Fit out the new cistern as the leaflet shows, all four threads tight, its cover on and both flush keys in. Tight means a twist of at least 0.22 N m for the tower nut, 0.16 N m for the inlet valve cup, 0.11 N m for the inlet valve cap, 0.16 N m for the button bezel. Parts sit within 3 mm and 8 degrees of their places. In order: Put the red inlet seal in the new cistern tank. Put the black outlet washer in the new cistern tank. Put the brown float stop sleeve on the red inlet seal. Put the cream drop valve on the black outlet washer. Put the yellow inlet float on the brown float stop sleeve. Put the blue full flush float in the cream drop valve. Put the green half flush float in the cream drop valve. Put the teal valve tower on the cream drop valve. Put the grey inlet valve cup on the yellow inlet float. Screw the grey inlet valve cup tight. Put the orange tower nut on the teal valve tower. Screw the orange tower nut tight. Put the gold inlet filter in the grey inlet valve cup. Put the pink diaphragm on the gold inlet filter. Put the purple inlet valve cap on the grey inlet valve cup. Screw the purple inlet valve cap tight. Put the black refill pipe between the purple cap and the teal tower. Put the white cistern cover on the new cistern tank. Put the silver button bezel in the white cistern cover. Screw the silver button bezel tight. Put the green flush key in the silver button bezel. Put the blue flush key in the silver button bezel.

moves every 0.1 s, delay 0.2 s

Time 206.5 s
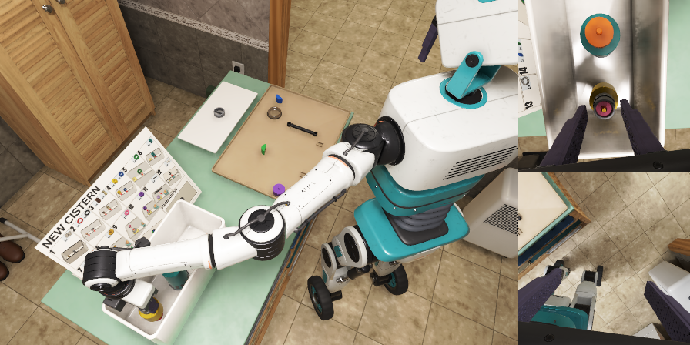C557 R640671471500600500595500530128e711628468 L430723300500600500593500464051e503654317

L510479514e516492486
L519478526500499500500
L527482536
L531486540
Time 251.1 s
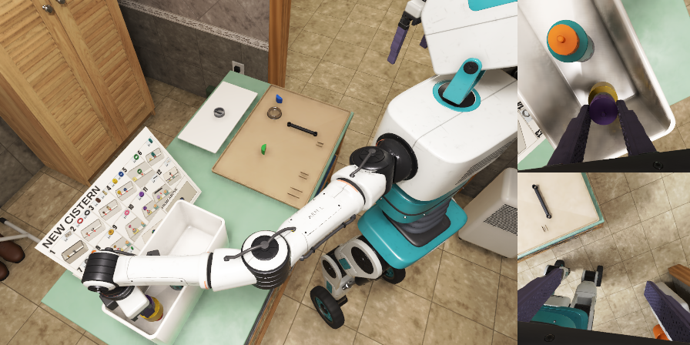C557 R615671473500600500584500554128e684628489 L430724299500600500569500427041e505653303

L501500502500503500514
hold
hold
hold
hold
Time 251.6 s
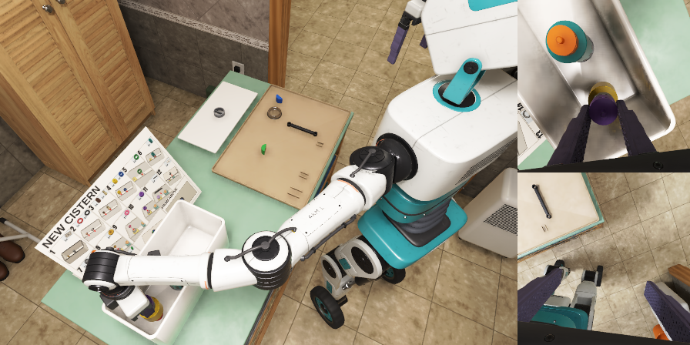C557 R615671473500600500584500554128e684628489 L430724299499600499569500427040e505653303

L500500500
L500493500
L501480501
L507472509500502500500
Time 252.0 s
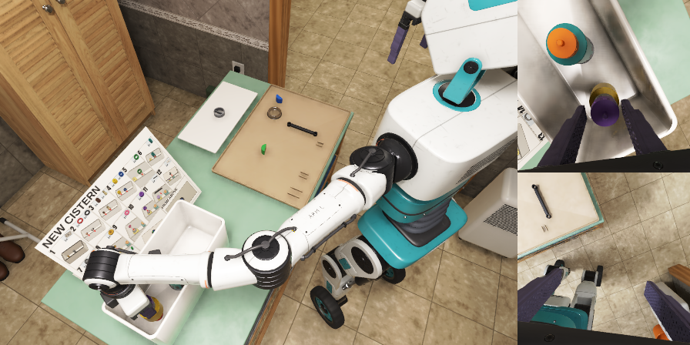C557 R615671473500600500584500554128e684628489 L430724300500600500567500426055e505653303

L516472523500505499500e514497487
L523480535500507499500e516496485
L527490542501508500500e516495485
L530495544501509499500e514497488
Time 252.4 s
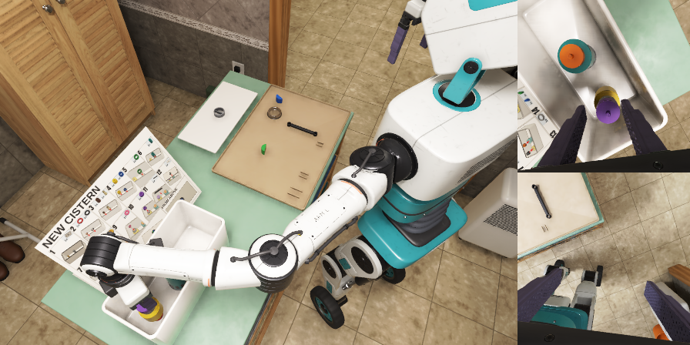C557 R615671473500600500584500554128e684628489 L434713307500600500563500422055e510651298

L531497545501509499500e509499492
L530498546501509499500
L530498546501509499500
L530499546501509499500
